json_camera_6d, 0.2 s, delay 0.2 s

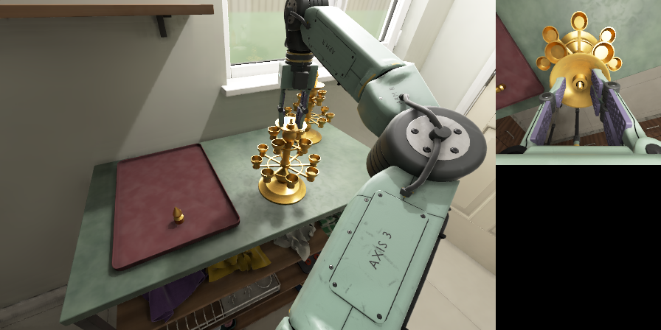R 120 -128 582, 0 79 62, 100 -3 4, 38. Base. Camera 522, 0 -79 -62
{"arm": {"position": [0.120, -0.128, 0.582], "rotation": [-0.047, -0.617, 0.786, 0.999, -0.029, 0.037], "gripper": 0.038}, "base": [0.000, 0.000, 0.000]}

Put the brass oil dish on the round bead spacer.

{"arm": {"position": [0.116, -0.149, 0.563], "rotation": [-0.081, -0.628, 0.774, 0.997, -0.052, 0.063], "gripper": 0.038}, "base": [0.000, 0.000, 0.000]}
